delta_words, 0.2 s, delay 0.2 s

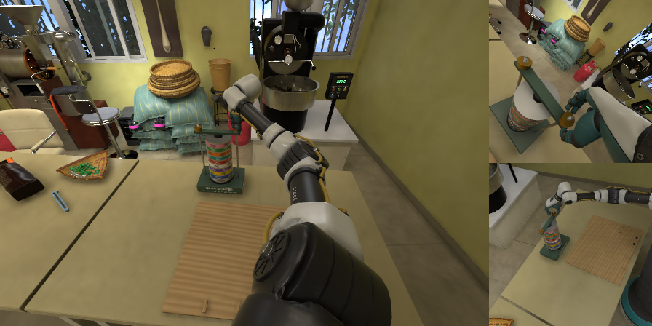R -32 424 759, 0 100 0, -28 0 96, 37, tips 15 20 124, 24 73 126, 7 73 125, -10 40 66, -22 39 59. Base. Head -62 38. Camera 748, 0 63 78, 100 0 0

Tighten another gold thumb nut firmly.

R right 0 cw 2 close 11t500505500i500493500m500495500r500500500l500500500 B500500500 E501500
